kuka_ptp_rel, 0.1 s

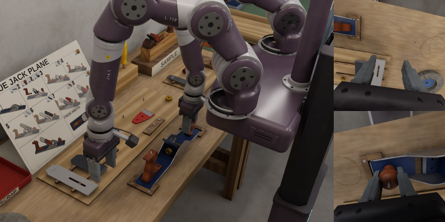R joints -31 57 35 104 1 -16 30, 281 -59 889, 1 0 -100, 0 100 0, 35. L joints 38 34 31 105 0 10 -37, 320 389 1017, 0 0 -100, 0 100 0, 58. Torso joints 912. Base. Camera -217 1038 1836, 38 -71 -59, -86 -51 5

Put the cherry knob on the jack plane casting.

R: PTP_REL {A1 0.10, A2 0.01, A3 0.02, A4 0.00, A5 -0.08, A6 -0.03, A7 -0.02}
R: GRIP(49.4)
L: PTP_REL {A1 -2.99, A2 -0.02, A3 0.92, A4 0.25, A5 -5.04, A6 -0.98, A7 6.48}
L: GRIP(19.9)
